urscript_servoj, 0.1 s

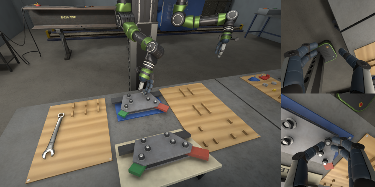R joints -15 5 79 -38 -71 -99, 520 -167 59, 3 4 -100, -55 83 1, 15, tips 0 -17 143, 12 18 145, -12 13 144. L joints 52 -6 108 40 -97 101, 349 452 164, -1 0 -100, 83 -56 0, 55, tips 0 37 146, 12 -35 146, -12 -36 146. Torso joints 843. Base. Camera 1085 -386 537, -73 25 -63, 29 96 4
servoj([-0.2581, 0.0874, 1.3739, -0.6683, -1.2470, -1.7287]) # right
rq_move(224) # right
set_thumb([0.000, -0.017, 0.143]) # right
set_index([0.012, 0.018, 0.145]) # right
set_middle([-0.012, 0.013, 0.144]) # right
servoj([0.9111, -0.0986, 1.8849, 0.7005, -1.7009, 1.7570]) # left
rq_move(144) # left
set_thumb([0.000, 0.037, 0.146]) # left
set_index([0.012, -0.035, 0.146]) # left
set_middle([-0.012, -0.036, 0.146]) # left
set_torso([0.843])
set_base([0.000, 0.000, 0.0000])

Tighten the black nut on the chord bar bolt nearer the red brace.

servoj([-0.2380, 0.0356, 1.4178, -0.6149, -1.0323, -2.0089]) # right
rq_move(227) # right
set_thumb([0.000, -0.016, 0.143]) # right
servoj([0.9105, -0.0980, 1.8838, 0.7003, -1.7001, 1.7571]) # left
rq_move(143) # left
set_base([0.000, 0.000, 0.0003])
